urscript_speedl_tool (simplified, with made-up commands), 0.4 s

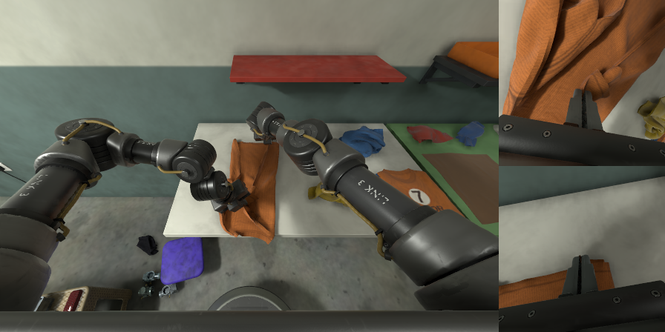R 99 558 667, 22 76 61, 97 -20 -11, 2. L -23 557 316, 37 89 28, 82 -45 36, 3. Base. Head 0 49. Camera 1393, 0 75 66, 100 0 0

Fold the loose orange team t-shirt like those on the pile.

right: speedl(in_tool([-0.001, -0.003, 0.000, 0.00, 0.02, 0.01]), a=5)
right: rq_move(215)
left: speedl(in_tool([0.015, -0.020, 0.004, 0.04, 0.00, -0.18]), a=5)
left: rq_move(212)
set_base([0.000, 0.000, 0.000])
set_head([0.00, 0.00])
